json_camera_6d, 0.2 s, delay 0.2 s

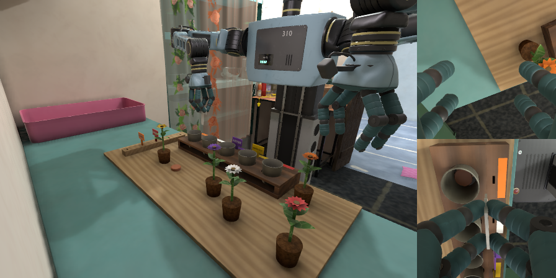R -24 -120 842, 8 96 27, 75 -24 62, 0, tips 19 -7 131, 19 7 131, -19 8 131, -19 -6 131. L 251 -8 381, -1 93 36, -28 -34 90, 58, tips 19 37 131, 19 -37 131, -19 -37 131, -19 36 131. Base. Camera 368, 0 -93 -36
{"right": {"position": [-0.024, -0.120, 0.842], "rotation": [-0.657, -0.156, 0.737, 0.750, -0.236, 0.618], "gripper": 0.000, "thumb": [0.019, -0.007, 0.131], "index": [0.019, 0.007, 0.131], "middle": [-0.019, 0.008, 0.131], "ring": [-0.019, -0.006, 0.131]}, "left": {"position": [0.251, -0.008, 0.381], "rotation": [-0.959, 0.095, -0.267, -0.284, -0.343, 0.895], "gripper": 0.058, "thumb": [0.019, 0.037, 0.131], "index": [0.019, -0.037, 0.131], "middle": [-0.019, -0.037, 0.131], "ring": [-0.019, 0.036, 0.131]}, "base": [0.000, 0.000, 0.000]}

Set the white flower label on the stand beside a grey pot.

{"right": {"position": [0.036, -0.084, 0.802], "rotation": [-0.649, -0.142, 0.747, 0.756, -0.233, 0.612], "gripper": 0.000, "thumb": [0.019, 0.003, 0.126], "index": [0.019, -0.010, 0.123], "middle": [-0.019, -0.007, 0.123], "ring": [-0.019, 0.009, 0.123]}, "left": {"position": [0.252, -0.007, 0.381], "rotation": [-0.959, 0.094, -0.268, -0.284, -0.344, 0.895], "gripper": 0.058, "thumb": [0.019, 0.037, 0.131], "index": [0.019, -0.037, 0.131], "middle": [-0.019, -0.037, 0.131], "ring": [-0.019, 0.037, 0.131]}, "base": [0.000, 0.000, 0.000]}
